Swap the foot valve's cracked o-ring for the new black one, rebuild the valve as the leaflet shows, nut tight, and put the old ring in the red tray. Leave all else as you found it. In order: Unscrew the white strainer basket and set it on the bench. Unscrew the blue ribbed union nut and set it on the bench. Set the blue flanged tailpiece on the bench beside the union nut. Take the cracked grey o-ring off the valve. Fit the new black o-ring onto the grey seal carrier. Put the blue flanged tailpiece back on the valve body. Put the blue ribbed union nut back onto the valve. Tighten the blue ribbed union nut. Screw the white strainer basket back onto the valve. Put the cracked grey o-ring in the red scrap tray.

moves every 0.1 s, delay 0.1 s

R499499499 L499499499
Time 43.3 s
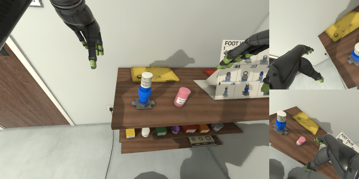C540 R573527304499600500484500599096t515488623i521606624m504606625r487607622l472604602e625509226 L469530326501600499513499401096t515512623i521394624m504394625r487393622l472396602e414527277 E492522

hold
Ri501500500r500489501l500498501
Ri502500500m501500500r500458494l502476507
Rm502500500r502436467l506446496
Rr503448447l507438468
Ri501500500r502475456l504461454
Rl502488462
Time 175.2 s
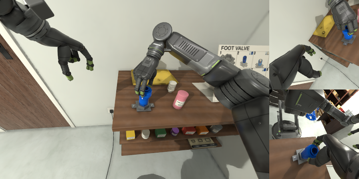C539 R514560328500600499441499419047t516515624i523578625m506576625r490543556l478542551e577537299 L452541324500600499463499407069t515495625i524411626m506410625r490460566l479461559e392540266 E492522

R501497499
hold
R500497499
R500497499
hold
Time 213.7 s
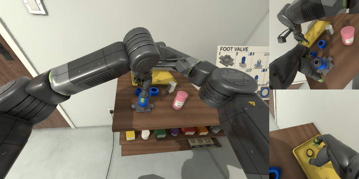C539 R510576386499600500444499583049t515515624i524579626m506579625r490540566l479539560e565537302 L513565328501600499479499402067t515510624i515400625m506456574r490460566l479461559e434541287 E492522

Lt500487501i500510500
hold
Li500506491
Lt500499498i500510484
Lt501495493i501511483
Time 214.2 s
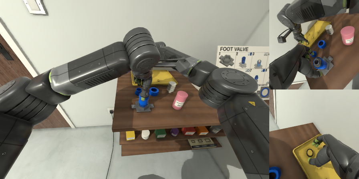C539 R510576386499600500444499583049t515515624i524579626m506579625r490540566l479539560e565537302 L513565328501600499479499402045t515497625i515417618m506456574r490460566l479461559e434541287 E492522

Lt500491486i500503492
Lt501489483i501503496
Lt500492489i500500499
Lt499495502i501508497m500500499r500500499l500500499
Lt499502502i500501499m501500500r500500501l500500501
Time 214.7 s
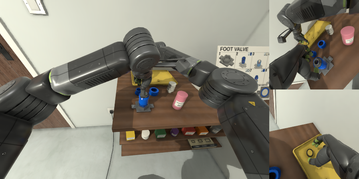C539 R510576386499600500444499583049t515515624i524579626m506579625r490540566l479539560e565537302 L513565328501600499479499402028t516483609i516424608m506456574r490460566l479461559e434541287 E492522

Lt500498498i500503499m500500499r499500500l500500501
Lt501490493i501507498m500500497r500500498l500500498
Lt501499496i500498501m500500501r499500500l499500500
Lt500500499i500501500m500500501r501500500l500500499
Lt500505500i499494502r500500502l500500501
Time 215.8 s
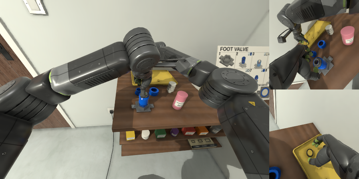C539 R510576386499600500444499583049t515515624i524579626m506579625r490540566l479539560e565537302 L513565328501600499479499402029t516484607i516422608m506456574r490460566l479461560e434542287 E492522

L499504500
L498505500
L498504500
L499503500
L499502500
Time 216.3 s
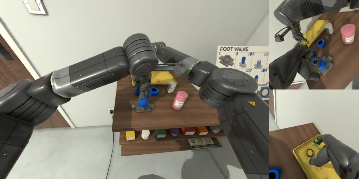C539 R510576386499600500444499583049t515515624i524579626m506579625r490540566l479539560e565537302 L513568329501600499479499402029t516484607i516422608m506456574r490460566l479461560e434544287 E492522

hold
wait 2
Lt500498500i500502500
Lt500497499i500503499r500500499
Lt500498500i500502500
hold
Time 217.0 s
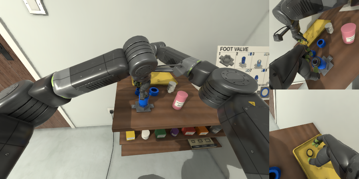C539 R510576386499600500444499583049t515515624i524579626m506579625r490540566l479539560e565537302 L513568329501600499479499402026t516482606i516424607m506456574r490460566l479461560e434544287 E492522

L499500498t500501500
hold
L500500499r500500501
L500500499
hold
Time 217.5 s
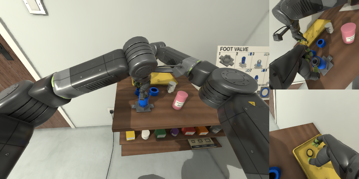C539 R510576386499600500444499583049t515515624i524579626m506579625r490540566l479539560e565537302 L513569329501600499479499402027t516482606i516424608m506456574r490460566l479461560e434544287 E492522

L499501498
hold
L499500499
L500500499
hold
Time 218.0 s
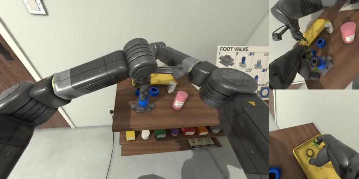C539 R510576386499600500444499583049t515515624i524579626m506579625r490540566l479539560e565537302 L513570329501600499479499402027t516482606i516424608m506456574r490460566l479461560e433545287 E492522

L500500499
L500500499
hold
L500500499
L499501499
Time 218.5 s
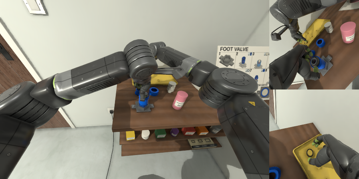C539 R510576386499600500444499583049t515515624i524579626m506579625r490540566l479539560e565537302 L513570329501600499479499402027t516482606i516424608m506456574r490460566l479461560e434545287 E492522

L499502499
hold
L500500498
hold
L499500499
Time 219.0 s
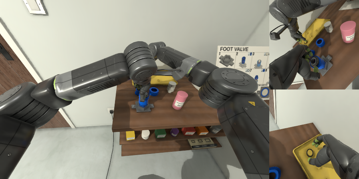C539 R510576386499600500444499583049t515515624i524579626m506579625r490540566l479539560e565537302 L513571329501600499479499402027t516482606i516424608m506456574r490460566l479461560e433546287 E492522

L498501499
L498501499
L499501499
L500501499
hold
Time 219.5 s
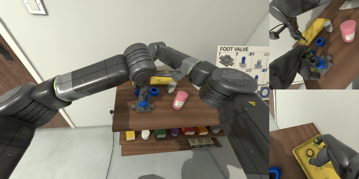C539 R510576386499600500444499583049t515515624i524579626m506579625r490540566l479539560e565537302 L513572329501600499479499402027t516482606i516424608m506456574r490460566l479461560e433546287 E492522

L500501498
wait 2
L499500499t500499500
hold
L499501499
L499499499
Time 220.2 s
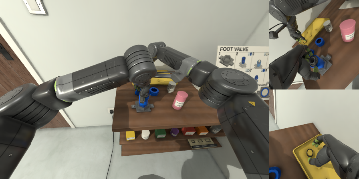C539 R510576386499600500444499583049t515515624i524579626m506579625r490540566l479539560e565537302 L513573328501600499479499402027t516482606i516424608m506456574r490460566l479461560e433547287 E492522

Li500501499
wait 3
Lm500500501
hold
hold
L500497500
L500496500i500502500
L499495499
L499495498t501500500
L499494499
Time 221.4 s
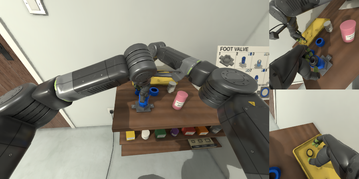C539 R510576386499600500444499583049t515515624i524579626m506579625r490540566l479539560e565537302 L513572329501600499479499402026t516482607i516425607m506456575r490460566l479461560e433546287 E492522

L500494499i500499500
L499495499t499500500
L499496498t499500500
hold
hold
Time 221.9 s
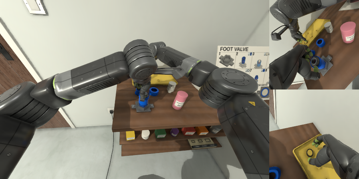C539 R510576386499600500444499583049t515515624i524579626m506579625r490540566l479539560e565537302 L513570329501600499479499402026t516482607i516424607m506456575r490460566l479461560e433545287 E492522

hold
Lt500498500i500501500m500500499
Lt500495499i500505499m500500498r500500498l500500499
Lt500498500i500501500m500500499r500500499l501500500
Lt501495499i501505499m500500498r500500498l500500498
Lt501501501i500499501m500500501r500500501l500500501
Lt500501500
Ll500500501
hold
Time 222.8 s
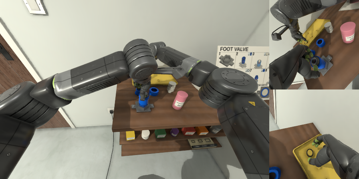C539 R510576386499600500444499583049t515515624i524579626m506579625r490540566l479539560e565537302 L513570328501600499479499402022t516479606i517427608m506456574r490460566l479461560e434545287 E492522

Lt500501500
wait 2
L499499499
hold
L499500499
hold
L500500499
L500500499
L500501499
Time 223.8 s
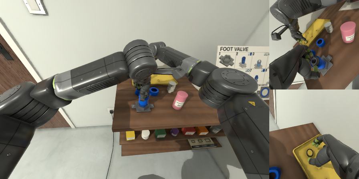C539 R510576386499600500444499583049t515515624i524579626m506579625r490540566l479539560e565537302 L513570329501600499479499402023t516480606i517426608m506456574r490460566l479461560e434545287 E492522

hold
hold
hold
L499500498
hold
L499501499
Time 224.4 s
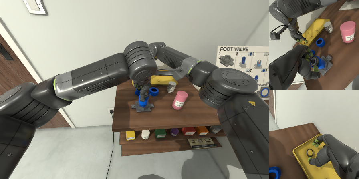C539 R510576386499600501444499583049t515515624i524579626m506579625r490540566l479539560e565537302 L513571328501600499479499402023t516480606i517426608m506456574r490460566l479461560e433546287 E492522

L499499499
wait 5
L499498499
L500497499
hold
hold
hold
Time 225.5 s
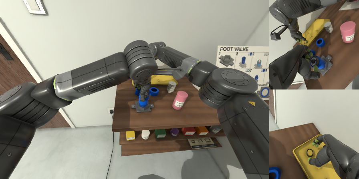C539 R510576386499600500444499583049t515515624i524579626m506579625r490540566l479539560e565537302 L513570328501600499479499402023t516480606i517426608m506456574r490460566l479461560e434545287 E492522

Lt500497500i500503500
Lt500495500i500505500
Li501505500
Lt501497500i501505500
Lt500502500i500501500
Lt500499499i500503498m500500498r500500498l500500499
Lm500500497r500500497l500500497
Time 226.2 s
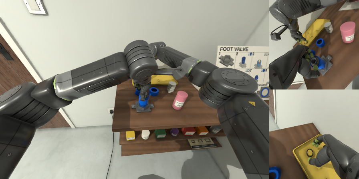C539 R510576386499600500444499583049t515515624i524579626m506579625r490540566l479539560e565537302 L513570328501600499479499402018t517477607i517431608m506456574r490460566l479461560e434545287 E492522

Lt500497499i500503499m500500497
Lm500500497r500500497
Li501504499m500500497r500500497l501499498
Lm500500497l501499498
Lm500500497r500499498l500499498
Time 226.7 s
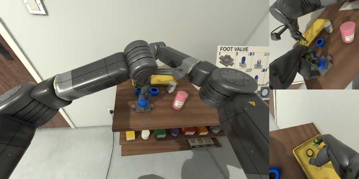C539 R510576386499600500444499583049t515515624i524579626m506579625r490540566l479539560e565537302 L513570328501600499479499402018t517476606i517431608m506456569r490460562l479460556e434545287 E492522

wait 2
Lr500499499l500500499
L499498499
L499497499
hold
L500497499
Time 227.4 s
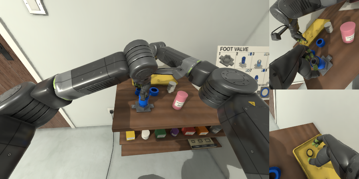C539 R510576386499600500444499583049t515515624i524579626m506579625r490540566l479539560e565537302 L513570328501600499479499402017t517476606i517431608m506456567r490458559l478460554e434545287 E492522

L500496499
L500495499
L500495498
L500495498
L499495499
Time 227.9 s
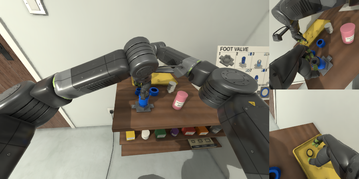C539 R510576386499600500444499583049t515515624i524579626m506579625r490540566l479539560e565537302 L513568328501600499479499402017t517476606i517431608m506456567r490458559l478460554e434544287 E492522

L499495499
L499496499
L499496499
L499496499
L499495499
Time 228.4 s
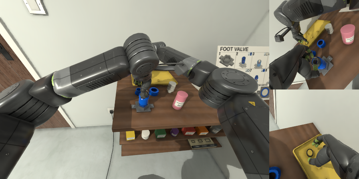C539 R510576386499600500444499583049t515515624i524579626m506579625r490540566l479539560e565537302 L513567328501600499479499402017t517476606i517431608m506456567r490458559l478460554e434543287 E492522

L499496499
L499496499
L499496499
L499496499
hold
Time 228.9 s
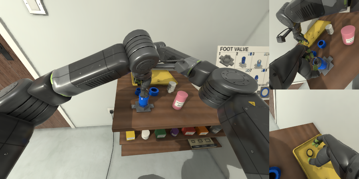C539 R510576386499600500444499583049t515515624i524579626m506579625r490540566l479539560e565537302 L513565329501600499479499402017t517476606i517431608m506456567r490458559l478460554e434543287 E492522

L500498499
L500498499
hold
hold
L495494498500501500500
L492489499
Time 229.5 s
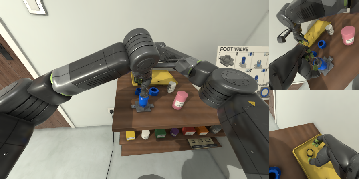C539 R510576386499600500444499583049t515515624i524579626m506579625r490540566l479539560e565537302 L513565329501600499479499402017t517476606i517431608m506456567r490458559l478460554e434542287 E492522

L488484499500501500500
L486483500500501500500
L483483500500502500500e485488495
L482484499500502500500e482483493
L480487498500502500500
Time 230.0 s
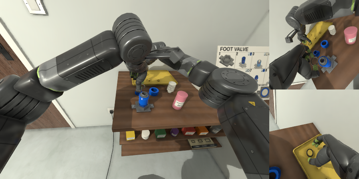C539 R510576386499600500444499583049t515515624i524579626m506579625r490540566l479539560e565537302 L507558329500600499477499403017t517476606i517431608m506456567r490458559l478460554e428537285 E492522

L479490497500502500500
L478492497500502500500
L477492497500502500500
L475491497500502500500
L474491498500502500500
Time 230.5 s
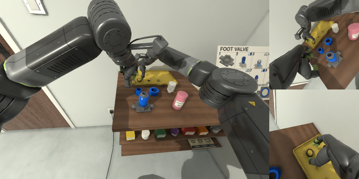C539 R510576386499600500444499583049t515515624i524579626m506579625r490540566l479539560e565537302 L496553328500600499473499404017t517476606i517431608m506456567r490458559l478460554e419536282 E492522

L473491498500503500500e479500492
L472491498500503500500
L472491498500502500500
L472493497500502500500
L472495497500502500500
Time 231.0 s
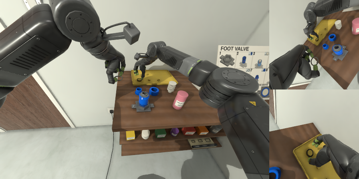C539 R510576386499600500444499583049t515515624i524579626m506579625r490540566l479539560e566537302 L482549327500600499469500405017t517476606i517431608m506456567r490458559l478460554e408537277 E492522

L471494497500502500500
L471495496500502500500
L472496496500503500500
L474497496
L475497497499502500500
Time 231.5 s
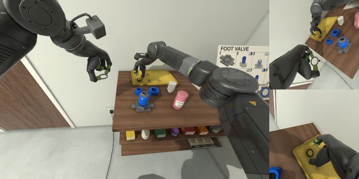C539 R510576386499600501444499583049t515515624i524579626m506579625r490540566l479539560e566537302 L468547325501600500465500406017t517476606i517431608m506456567r490458559l478460554e399539271 E492522

L476498497e485502488
L476498498500501501500
L478498497500502501500
L482500498
L489500499
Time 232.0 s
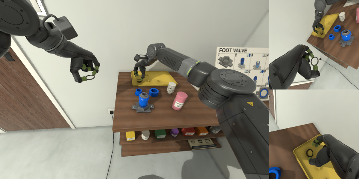C538 R510577387499600500444499583049t515515624i524579626m506579625r490540566l479539560e565538302 L456548325500600499463499407017t517476606i517431608m506456567r490458559l478460554e392542267 E492522

L496499499
hold
hold
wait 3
L501499499
hold
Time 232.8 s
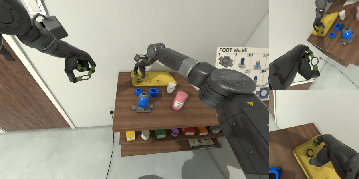C538 R510577387499600500444499583049t515515624i524579626m506579625r490540566l479539560e565538302 L454548325500600499463499407017t517476606i517431608m506456567r490458559l478460554e391542266 E492522

hold
Rm500499500 L501499499
R501501499
R501502499t500501500i500499500
R502504499
R502504499t500503500i500498500m500499500
R501504500t501507499i500496499m500497499r500500498l500501498
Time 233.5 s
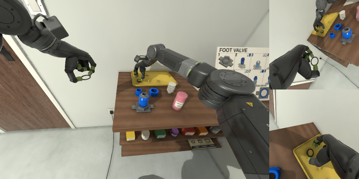C538 R510579387499600501444499583047t515516624i524578626m506578625r490540566l479539560e566538302 L454548325500600499463499407017t517476606i517431608m506456567r490458559l478460554e391542266 E492522

R501504500t500501500i500499500m500499500r501500500l500500499
R501504500
R501504499m500500501r500500501l500500501
R501504499
R501504499
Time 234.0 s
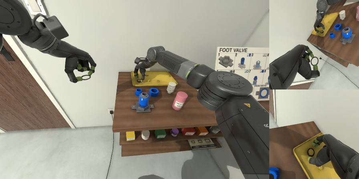C538 R510581388499600500444499583045t515517624i524577626m506577625r490540566l479539559e566540303 L454548325500600499463499407017t517476606i517431608m506456567r490458559l478460554e391542266 E492522

R501504499
R500503498
R500503498
hold
hold
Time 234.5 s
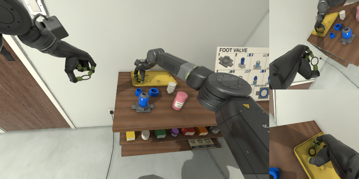C538 R510584388499600500444499583045t515517624i524577626m506577626r490540566l479539560e566541303 L454548325500600499463499407017t517476606i517431608m506456567r490458559l478460554e391542266 E492522

hold
hold
hold
R501499499
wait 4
R500500499
hold
hold
R501499498
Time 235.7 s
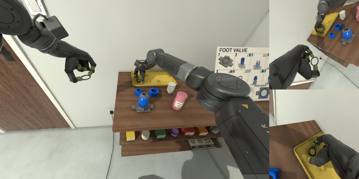C538 R510584388499600500444499583045t515517624i524577626m506577626r490540566l479539560e566541303 L454548325500600499463499407017t517476606i517431608m506456567r490458559l478460554e391542266 E492522

Rt500505500i500494500m500495500
hold
Rt500505500i500494500m500495500
Rt500504500i500494500m500495500
Rt500504500i500494500m500495500
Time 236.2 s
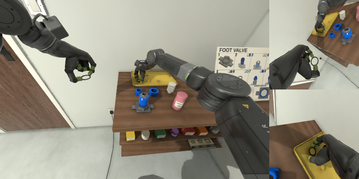C538 R510584388499600501444499583033t515522624i524570626m506571626r490540566l479539560e566541303 L454548325500600499463499407017t517476606i517431608m506456567r490458559l478460554e391542266 E492522

Rt500501500i500499500m500494500
Rt500499500m500497500
Rt501505499i500496499m500498499r500500499l500500499
Rt501509499i500495499r500500497l500500497
Rt500506499i500496499m500500499
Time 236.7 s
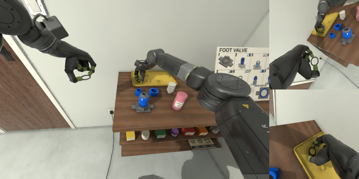C538 R510584388499600501444499583031t515522624i524567626m506568626r490540565l479539559e566541303 L454548325500600499463499407017t517476606i517431608m506456567r490458559l478460554e391542266 E492522

Rt500506499m500498499r500500497
Ri499496499r500500497l500501498
Rt501506499
Rr500501498l500501498
hold
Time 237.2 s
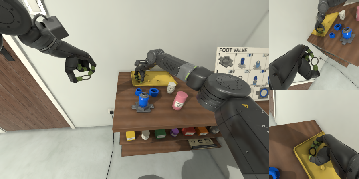C538 R510584388499600500444499583030t515522624i524567625m506568625r490540561l479540555e566541303 L454548325500600499463499407017t517476606i517431608m506456567r490458559l478460554e391542266 E492522

Rt501507499r500501498l500500499
R501497498l500500499
R501496498
R501495498m500497499r500501499
R500495498l500500499
R500494499
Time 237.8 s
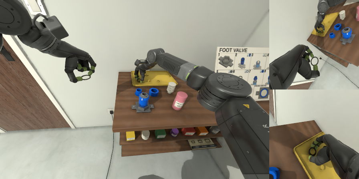C538 R511583388499600500444499583030t515522624i524567625m506568625r490542559l478540554e566541303 L454548325500600499463499407017t517476606i517431608m506456567r490458559l478460554e391542266 E492522

R500494499
R500494499t500508498r500500499
R501494498
R501494498i499495499
R501495498l500501499
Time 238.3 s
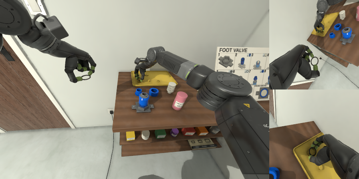C538 R511581388499600500444499583030t515523624i524567625m506568625r490542558l478540553e566540303 L454548325500600499463499407017t517476606i517431608m506456567r490458559l478460554e391542266 E492522

R500495499
R500496499
hold
hold
R501492496500499500500
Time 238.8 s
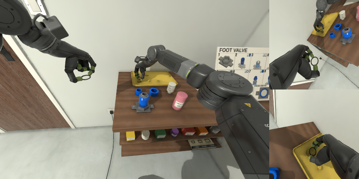C538 R510579388499600501444499583030t515523624i524567625m506568625r490542558l478541552e565539303 L454548325500600499463499407017t517476606i517431608m506456567r490458559l478460554e391542266 E492522

R502485493
R501480490500498500500 L501498499501500500500
R501479488500497500500
R500478487500496500500
R501478486500496500500
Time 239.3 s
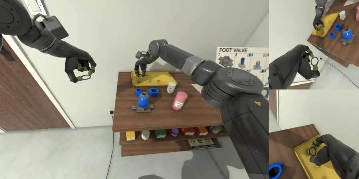C538 R511571384499600501441499580030t515523624i524567625m506568625r490542558l478541552e569535301 L454548325500600499463499407017t517476606i517431608m506456567r490458559l478460554e391542266 E492522

R500481484500495500500
R500484483500494500500
R500485479500494500500e513492495
R500485475500493500500
R501485472500491500500
